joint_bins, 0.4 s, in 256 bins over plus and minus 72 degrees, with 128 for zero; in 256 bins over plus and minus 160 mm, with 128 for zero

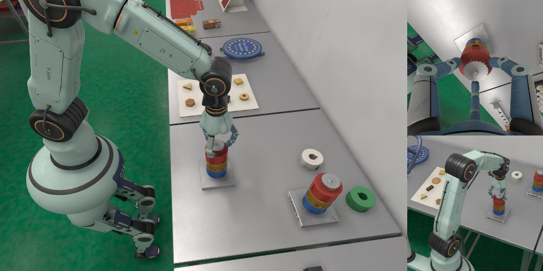R joints 13 14 105 2 53 44, 438 -102 180, 0 0 -100, 53 -85 0, 58, tips 0 -37 147, 32 19 147, -32 19 147. Torso joints 280. Base. Camera 365 -561 760, 5 65 -76, 99 -12 -4

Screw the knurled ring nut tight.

128 128 128 128 128 43 105 128 128 128 128 128 128 128 128 128 128 128 128 128
